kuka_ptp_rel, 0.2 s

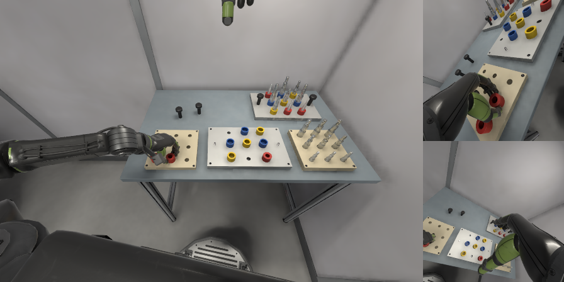R joints 140 7 -88 76 -79 97 -111, 424 43 495, 0 0 -100, 100 0 0, 96, tips 15 -12 123, 21 106 124, 4 106 125, -13 107 122, -28 104 102. L joints 64 74 -86 130 43 -50 48, 401 235 40, 1 -1 -100, -93 38 -1, 29, tips 15 -23 125, 24 -68 126, 6 -68 125, -10 -41 66, -21 -39 60. Torso joints 437. Base. Camera 97 16 551, 62 11 -77, 18 -98 0

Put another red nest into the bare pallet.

L: GRIP(14.2)
L: SET_thumb({thumb_x 0.0, thumb_y -2.3, thumb_z -0.8})
L: SET_index({index_x -0.4, index_y -1.0, index_z 0.1})
L: SET_middle({middle_x -0.5, middle_y -2.7, middle_z -0.2})
